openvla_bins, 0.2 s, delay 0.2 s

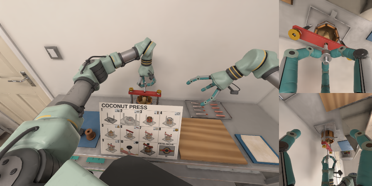R 321 -7 556, -50 48 72, -75 17 -64, 130, tips 0 -73 147, 63 36 147, -63 36 147. L 38 -50 671, 0 75 66, -69 48 -54, 22, tips 0 20 131, 16 -9 131, -16 -9 132. Base. Head 26 40. Camera 640, 0 -76 -65

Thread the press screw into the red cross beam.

128 128 128 128 128 128 232 128 128 128 128 128 128 128 128 128 127 131 131 128 128 128 13 128 128 128 128 128 128 128 128 128 128 128 128 128 128
